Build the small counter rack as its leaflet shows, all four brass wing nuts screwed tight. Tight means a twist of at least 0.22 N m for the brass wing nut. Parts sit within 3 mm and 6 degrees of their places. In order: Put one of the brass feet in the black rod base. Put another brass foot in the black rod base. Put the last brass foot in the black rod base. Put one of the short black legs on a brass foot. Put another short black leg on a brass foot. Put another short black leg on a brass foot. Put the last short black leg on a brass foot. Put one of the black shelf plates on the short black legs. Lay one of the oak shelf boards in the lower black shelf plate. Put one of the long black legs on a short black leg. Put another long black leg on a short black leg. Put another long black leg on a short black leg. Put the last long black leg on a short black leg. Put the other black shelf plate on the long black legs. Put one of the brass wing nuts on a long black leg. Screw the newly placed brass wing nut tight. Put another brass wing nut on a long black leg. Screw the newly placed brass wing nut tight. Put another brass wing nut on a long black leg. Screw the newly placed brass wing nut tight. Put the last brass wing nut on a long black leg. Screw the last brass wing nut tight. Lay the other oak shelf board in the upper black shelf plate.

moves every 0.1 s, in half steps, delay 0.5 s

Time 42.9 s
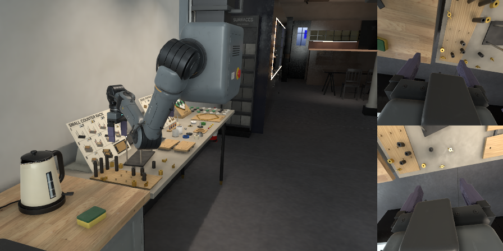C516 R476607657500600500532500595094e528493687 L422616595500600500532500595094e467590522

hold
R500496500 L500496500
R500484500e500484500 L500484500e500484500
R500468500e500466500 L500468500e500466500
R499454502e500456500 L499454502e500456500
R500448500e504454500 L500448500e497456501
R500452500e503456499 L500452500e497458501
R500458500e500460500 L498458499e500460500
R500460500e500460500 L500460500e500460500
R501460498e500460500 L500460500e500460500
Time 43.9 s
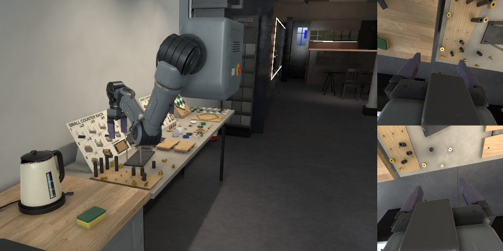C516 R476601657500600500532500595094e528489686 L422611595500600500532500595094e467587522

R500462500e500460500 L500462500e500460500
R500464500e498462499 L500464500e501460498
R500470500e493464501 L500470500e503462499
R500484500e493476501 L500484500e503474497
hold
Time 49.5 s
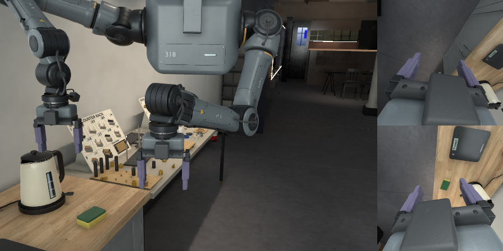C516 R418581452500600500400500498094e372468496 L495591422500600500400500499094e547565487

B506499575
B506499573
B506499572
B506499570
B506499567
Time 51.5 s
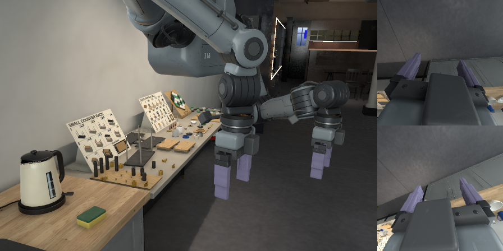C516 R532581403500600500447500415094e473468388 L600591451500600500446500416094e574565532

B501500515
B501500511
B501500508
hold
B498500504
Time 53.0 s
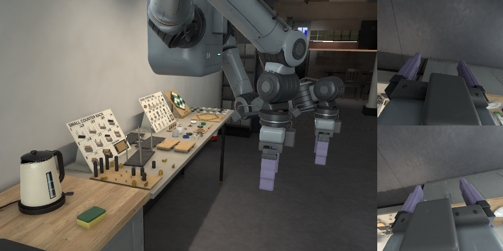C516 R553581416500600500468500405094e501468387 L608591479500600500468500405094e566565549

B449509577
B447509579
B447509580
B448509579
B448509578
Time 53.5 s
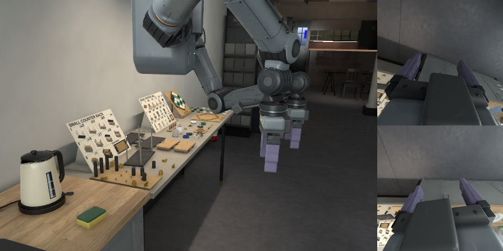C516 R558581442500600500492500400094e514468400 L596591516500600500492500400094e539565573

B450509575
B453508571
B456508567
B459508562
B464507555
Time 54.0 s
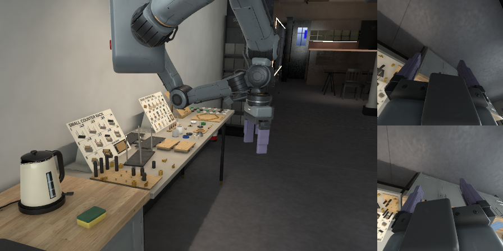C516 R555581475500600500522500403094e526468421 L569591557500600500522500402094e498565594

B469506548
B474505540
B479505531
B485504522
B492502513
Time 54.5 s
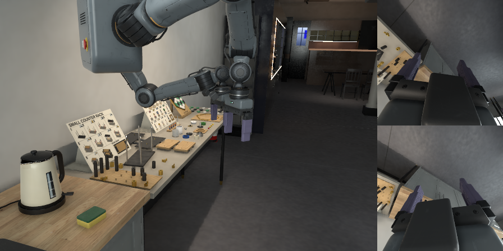C516 R545582501500600500547500412094e531468442 L537591583500600500546500411094e457565601

hold
hold
hold
hold
L485522511503494497460
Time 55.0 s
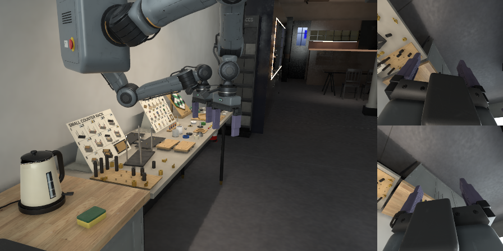C516 R538582512500600500557500418094e531468453 L520591593500600500557500418094e436565600

L466548523509488493460
L452568532513484490460
L446576536514482488460
L442582538516482487467
L440582540516480487500
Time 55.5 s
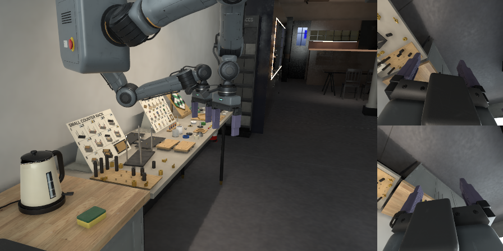C516 R538581512500600500557500418094e531468453 L520591593500600500558500418094e435565600

L442582540516480487500
L443582541515480489500
L443582541515482489500
L442580538516482487500
L440582540516480487500
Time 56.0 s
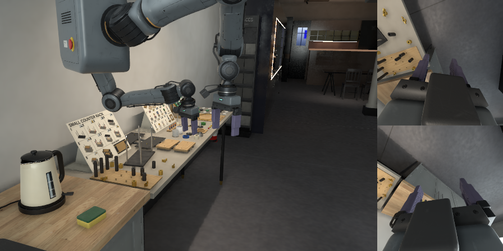C516 R538581512500600500557500418094e531468453 L504614604510598516572504431046e412573612

L442580540514480487500
L442580540514480487500
L442582540515480489500
L442580540515482489500
L445574537515482489500
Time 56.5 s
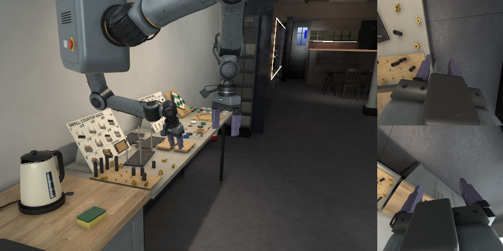C516 R538581512500600500557500418094e531468453 L489634614516594532583505444044e398573621

L455558529513486490500
L471540518508490492500
L482524512504494495500
L491512507503498499500
hold
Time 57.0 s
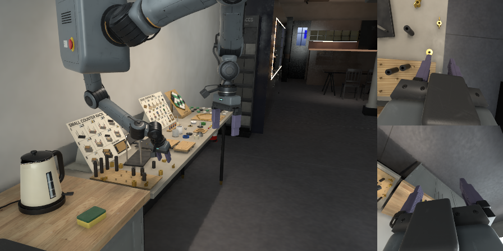C516 R538581512500600500557500418094e531468453 L473657625519586548592502461044e390572625

hold
hold
hold
L505522513
L510544524
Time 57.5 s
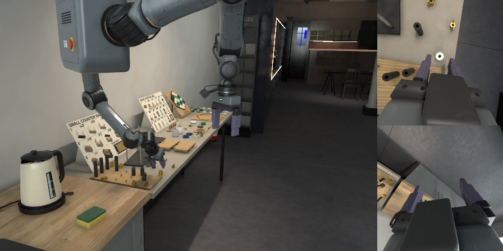C516 R538581512500600500557500418094e531468453 L467665629519582554595499468044e388573622

L507548518
L503540512
L501528507
L503516503
L503508499
hold
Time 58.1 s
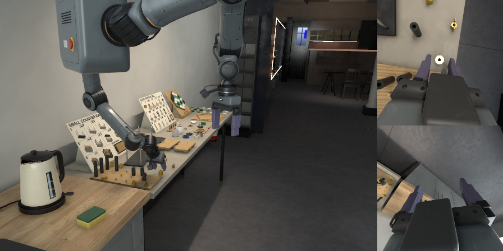C516 R538581512500600500557500418094e531468453 L468671632519582554595500468044e390574619

hold
L500500500500500500460
L500500500500500500460
L500500500500500500460
hold
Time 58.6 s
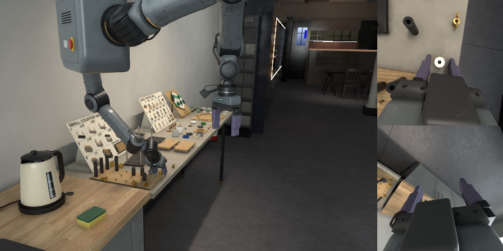C516 R538581512500600500557500418094e531468453 L469677634519582554595499468044e393575616

hold
L500500500500500500464
hold
hold
hold
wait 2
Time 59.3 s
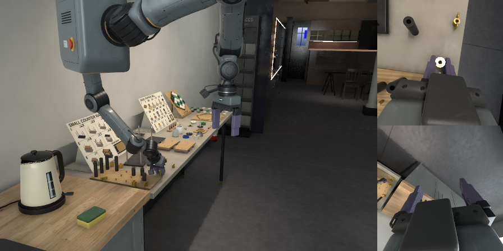C516 R538581512500600500557500418094e531468453 L469677634519582554595499468023e393575616

hold
L497472503
L491444507500498500500
L475430522500492500500e457484549
L462422534498486499500
L453420545497482501500
L448424545497482501500
L447426547498482499500
L447426549498482499500
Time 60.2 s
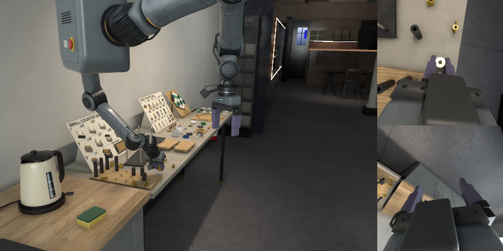C516 R538581512500600500557500418094e531468453 L467669635518582554595499469023e389574619

L446426551497482501500
L444428550497482501500
L445430548497482501500
L449434543497484501500
L461458536500488500500
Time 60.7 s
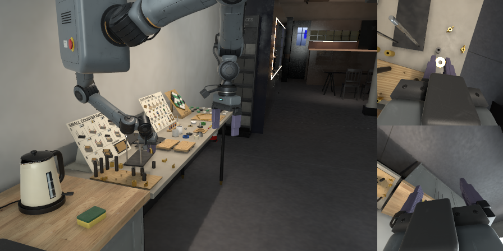C516 R538581512500600500557500418094e531468453 L454647646510584554599498484023e375567633

L474484526500492500500
L488500512
L496506505
hold
hold
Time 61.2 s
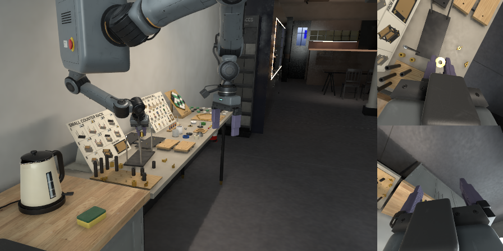C516 R538581512500600500557500418094e531468453 L439628659502585552600498500023e361557642

hold
hold
hold
hold
L502504501
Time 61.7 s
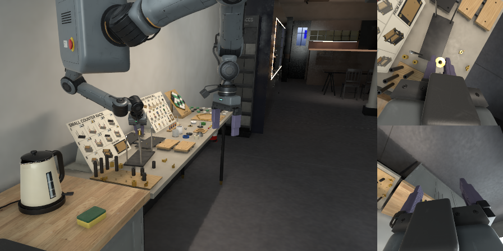C516 R538581512500600500557500418094e531468453 L437628661500585552600498502023e357557640

L504510502
L502512501
L500510500
L500510500
L500512500
L499512502
L499510502
L501510503
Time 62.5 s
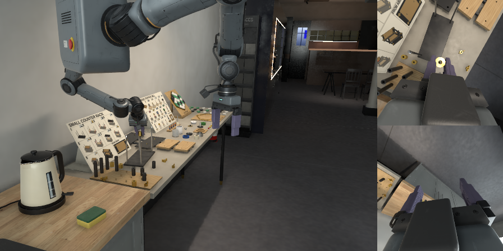C516 R538581512500600500557500418094e531468453 L437630661500585552600498502023e357558638

L501510503
hold
L500502504
hold
hold
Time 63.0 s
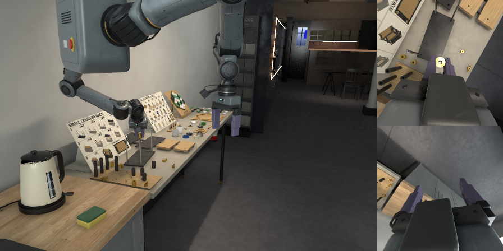C516 R538581512500600500557500418094e531468453 L437634661500585552600498502023e356561634

L505510498506500501500
L503522499512500503500e539490547
L502540501510500502500
L500560500
L500576500
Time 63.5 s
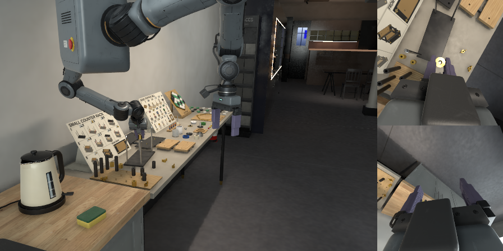C516 R538581512500600500557500418094e531468453 L437635661500585552600498502023e356561633

L500580500
L500584500
L500584500
L500576500e530520471
L500566500e528516479
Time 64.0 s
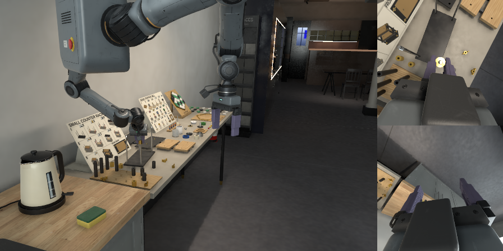C516 R538582512500600500557500418094e531468453 L437644661499582557600500502023e362563635

L500546500e522510485
L500524500498500499515
L500510500
hold
hold
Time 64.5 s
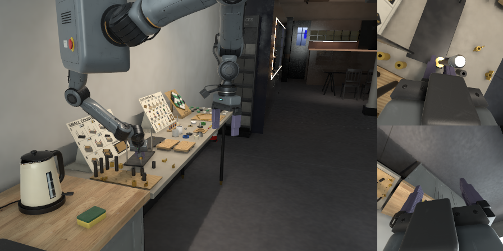C516 R538581512500600500557500418094e531468453 L437667661499582557600500502023e368570622

hold
hold
hold
hold
L500480478
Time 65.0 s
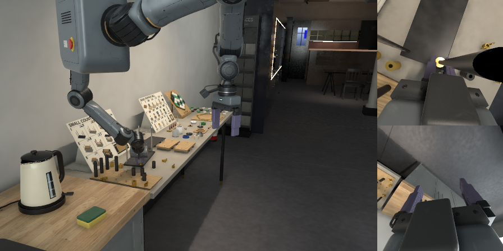C516 R538581512500600500557500418094e531468453 L437674661499582557600499502028e371572620

L502460455500500500506
L500452439500506500500
L500448433502514501500
L498450423502526501500
L498454419500534500500
L497464416500536500500e486488518
L498476412502538501500e496496509
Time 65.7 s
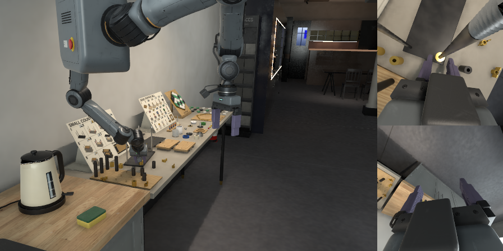C516 R538581512500600500557500418094e531468453 L437669656500582557600499502038e369571620

L500486409502538501500e498502495
L496496407502538501500e496504485
L496506407500538500500e497504481
L496514407500536500500e499506478
L497524410500536500500e501508477
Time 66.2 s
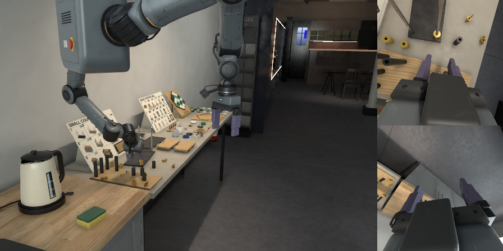C516 R538582512500600500557500418094e531468453 L437657635514582555597499477044e363567625

L499530415500536500500
L499526430500530500500
L498520449500522500500
L497514471500514500500
L497508486
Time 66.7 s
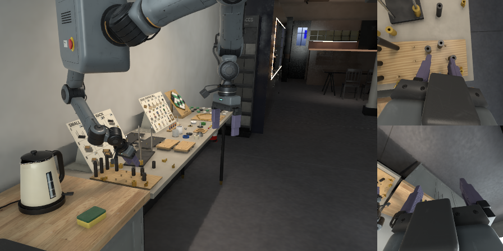C516 R538581512500600500557500418094e531468453 L437656610532582547583500444044e362568621

L500502496498502499500
L501500498
hold
hold
L509520508
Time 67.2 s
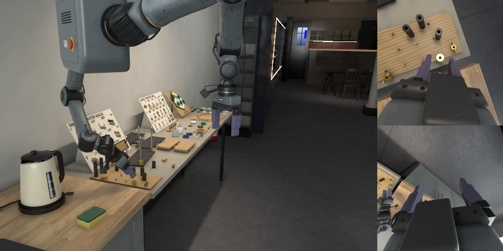C516 R538581512500600500557500418094e531468453 L436662593543582539567500426044e363570616

L519542517
L520546515
L511540509499500502500
L504530506
L501518503e511504500
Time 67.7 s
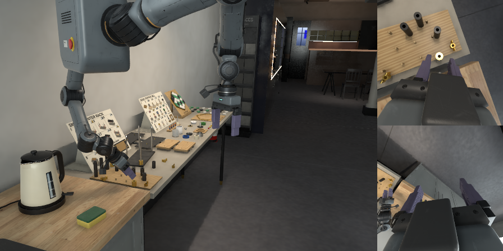C516 R538581512500600500557500418094e531468453 L436663592544582538566499425044e363570616

L500508500
L500502500
hold
L500500500500500500460
L500500500500500500460
